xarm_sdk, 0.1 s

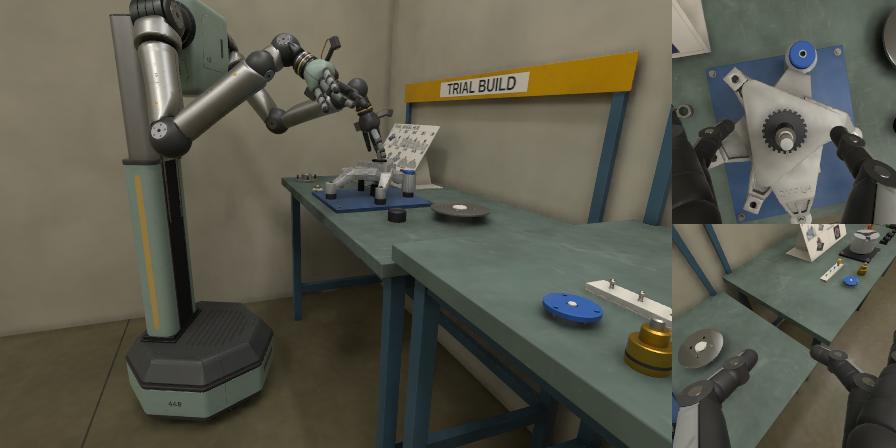R 610 -400 1113, 76 -35 -54, -43 -90 -1, 54, tips 0 -37 145, 23 102 129, 0 35 146, -23 102 130. L 696 88 957, 38 5 -92, 13 -99 0, 101, tips 0 59 145, 23 -103 129, 0 -60 147, -23 -101 131. Base. Camera 623 -1332 1088, -6 96 -28, 100 6 1
right.set_servo_cartesian([609.8, -399.7, 1113.4, -179.2, -57.2, -25.9])
right.set_gripper_position(363)
right.move_thumb(0.0, -36.8, 144.5)
right.move_index(23.0, 102.5, 129.1)
right.move_middle(0.0, 34.8, 146.1)
right.move_ring(-23.0, 102.3, 129.5)
left.set_servo_cartesian([696.2, 88.2, 957.1, -179.7, -22.8, 7.2])
left.set_gripper_position(678)
left.move_thumb(0.0, 58.6, 145.5)
left.move_index(23.0, -102.5, 129.3)
left.move_middle(0.0, -59.7, 147.0)
left.move_ring(-23.0, -101.0, 130.7)
base.move(0.0, 0.0, 0.0)

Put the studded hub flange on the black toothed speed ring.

right.set_servo_cartesian([609.9, -399.5, 1113.3, -179.1, -57.2, -25.9])
right.set_gripper_position(367)
right.move_thumb(0.0, -37.1, 144.5)
right.move_index(23.0, 102.1, 129.3)
right.move_middle(0.0, 34.9, 146.1)
right.move_ring(-23.0, 102.0, 130.2)
left.set_servo_cartesian([696.2, 88.3, 957.1, -179.7, -22.8, 7.2])
left.set_gripper_position(850)
left.move_thumb(0.0, 72.4, 145.8)
left.move_index(23.0, -102.5, 129.5)
left.move_middle(0.0, -74.3, 147.1)
left.move_ring(-23.0, -103.2, 128.5)
base.move(0.0, 0.2, 0.0)
